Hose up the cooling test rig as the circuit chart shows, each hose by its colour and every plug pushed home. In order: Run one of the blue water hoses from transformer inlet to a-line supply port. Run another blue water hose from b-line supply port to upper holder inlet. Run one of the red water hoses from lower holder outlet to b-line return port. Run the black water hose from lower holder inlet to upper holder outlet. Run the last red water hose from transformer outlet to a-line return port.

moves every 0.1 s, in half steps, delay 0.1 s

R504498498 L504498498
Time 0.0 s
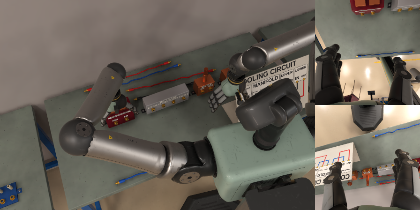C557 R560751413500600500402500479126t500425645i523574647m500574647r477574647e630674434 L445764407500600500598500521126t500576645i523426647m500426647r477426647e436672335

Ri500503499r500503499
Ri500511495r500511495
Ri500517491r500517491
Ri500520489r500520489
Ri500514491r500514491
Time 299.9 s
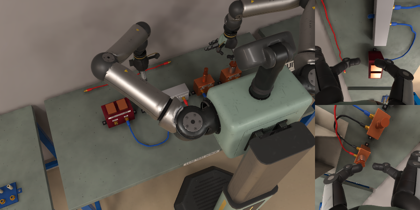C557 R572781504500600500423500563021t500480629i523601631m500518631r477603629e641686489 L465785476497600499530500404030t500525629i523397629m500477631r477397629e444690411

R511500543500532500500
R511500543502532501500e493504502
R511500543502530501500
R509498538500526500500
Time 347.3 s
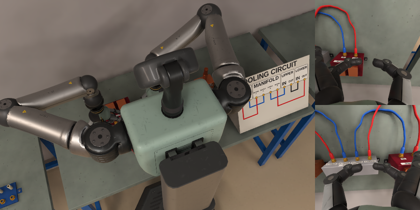C557 R483800445500600501407500463022t500479629i523602629m500519631r477602630e540695477 L422793412500600501407500463023t500521629i523398629m500481630r477397629e361706377

Re493494502 Le502488505
R503500499e492490503 Le502486505
Re492490503 Le500486506
Re493492502 Le502484505
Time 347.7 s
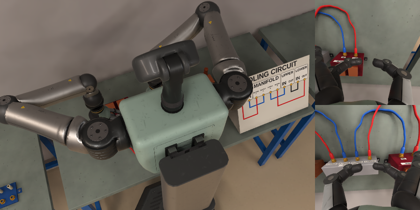C557 R483800445500600501407500463022t500479629i523602629m500519631r477602630e538693477 L422793412500600501407500463023t500521629i523398629m500481630r477397629e362704378

Re493492502 Le502486505
R503498499e496490500 Le503486503
R503498499e496492500 Le501488503
R503496499e497494501 L503496497e500492500
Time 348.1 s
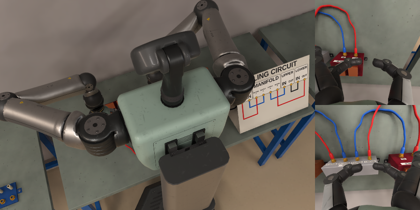C557 R483800445500600501407500463022t500479629i523602629m500519631r477602630e537691478 L422794412500600501407500463023t500521629i523398629m500481630r477397629e362700379

hold
hold
hold
hold
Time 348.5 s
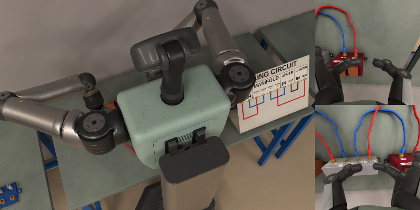C557 R483800445500600501407500463022t500479629i523602629m500519631r477602630e536690478 L422793412500600501407500463023t500521629i523398629m500481630r477397629e362699379

hold
R501478496t500499500m500501500 L500480500t500502500m500499500e501476503
R501456496t500495500m500504500 L498462499t500505500m500495500e499452504
R503442499t500492500m500508500 L501446496t500509500m500492500e501434503
R506436500t500489501m500510500 L502434494t500511500m500489500e503428499
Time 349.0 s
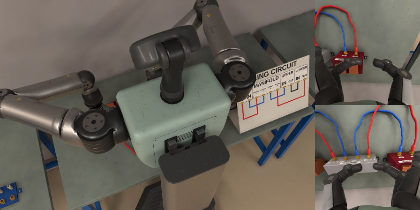C557 R483795445499600501407500463024t500479629i523602629m500520631r477602630e537686478 L422789412500600501407500463025t500522629i523398629m500480630r477397629e362694379

R506430500t500488502m500512502 L503426499t500512503m500488503e506418496
R505436498t500488507m500512507 L502432501t500513508m500488508e509428493
R503444497t500487511m500508509 L501444503t500513512m500492510e502472490
R501454496t500488513m500511513 L501454503t500511513m500489513e492534488
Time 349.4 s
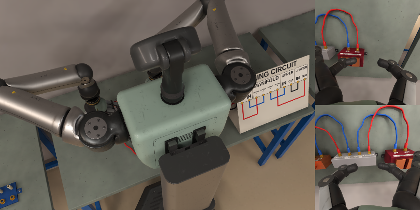C557 R484781445499600501407500463048t500467631i523602629m500533633r477602630e541676477 L422775412500600501407500464050t500534632i523398629m500466634r477397629e363678377

R500472496t500489510m500508509 L500474500498500499500t500511509m500489509e491548494
Rt500492506m500509506 Lt500507505
Rt500496502
hold
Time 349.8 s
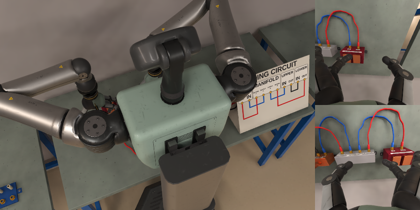C557 R483775444499600501407500463074t500453645i523602629m500545646r477602630e542671476 L421769412500600501407501463077t500548645i523398629m500453646r477397629e361683375

hold
Rt500500499m500501500 Lt500500499
hold
R504498500t500499500 L503498499
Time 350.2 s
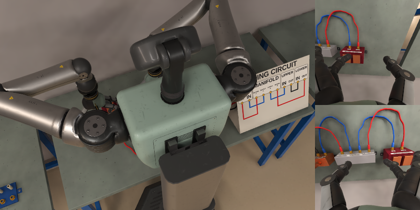C557 R484775444499600501407500463079t500451645i523602629m500547646r477602630e541672476 L421769412500600501407500463080t500549645i523398629m500452646r477397629e361683376

hold
hold
hold
hold
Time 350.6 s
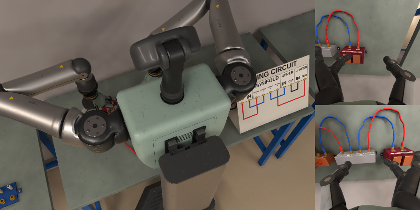C557 R484775444499600501407500463080t500450645i523602629m500548646r477602630e542672476 L421769412500600501407500463080t500549644i523398629m500452646r477397629e361683376

hold
hold
hold
hold
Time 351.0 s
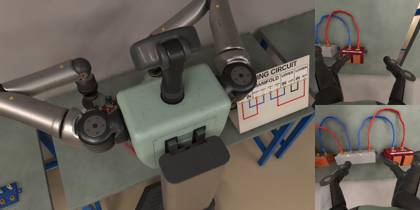C557 R484775444499600501407500463080t500450645i523602629m500548646r477602630e542672476 L421769412500600501407500463080t500549644i523398629m500452646r477397629e361683376

hold
hold
hold
hold
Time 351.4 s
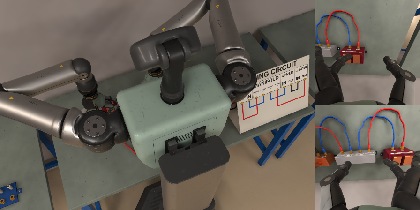C557 R484775444499600501407500463080t500450645i523602629m500548646r477602630e542672476 L421769412500600501407500463080t500549644i523398629m500452646r477397629e361683376

done
